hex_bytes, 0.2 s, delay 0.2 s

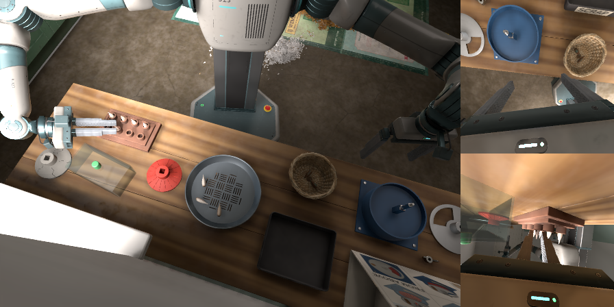R -375 795 444, 92 33 20, -21 0 98, 21. L 470 692 307, 0 100 0, -100 0 4, 128. Base. Camera 851, 2 91 40, 100 -2 0

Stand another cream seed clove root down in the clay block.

6F474880B88497A847D6F7FE8047FD800800800000800800800
